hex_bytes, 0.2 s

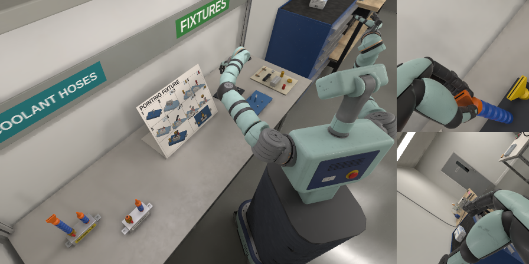R 726 466 1023, -29 -17 94, 95 8 30, 81, tips 13 -10 103, 18 89 104, 3 90 105. L 162 852 1121, 0 100 0, 68 0 -73, 10, tips 12 -27 103, 17 -48 105, 5 -51 104. Base. Camera 982, 0 78 63, 100 0 0

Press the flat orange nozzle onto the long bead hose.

8027FC7FF8008008000008008008008008008008008008008028027F3800800800D607FF81D8028057E98018007F4805800800800
